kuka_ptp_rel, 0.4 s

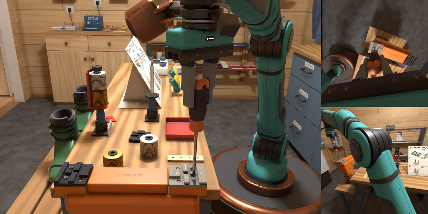R joints 12 25 50 1 104 115, 862 -165 1116, 2 2 -100, 80 -60 0, 31. Camera 1338 -55 1292, -87 -33 -37, -36 93 1

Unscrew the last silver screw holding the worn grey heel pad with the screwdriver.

PTP_REL {A1 -0.07, A2 -0.64, A3 1.68, A4 -0.26, A5 -1.47, A6 13.60}
GRIP(21.7)
